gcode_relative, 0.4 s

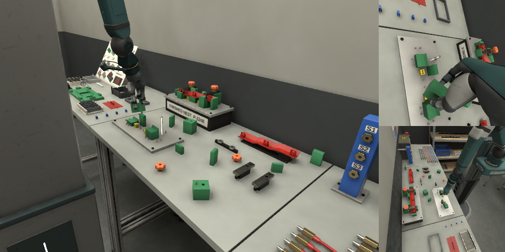R 142 -413 115, -33 14 -93, 56 -77 -31, 17, tips 15 24 124, 16 68 125, 7 45 62. Base. Camera -683 -9 445, 71 -57 -42, -62 -79 3

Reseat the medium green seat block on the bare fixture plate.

G91 G1 X-3.6 Y2.2 Z7.5 A5.8 B4.8 C14.8 S2.5
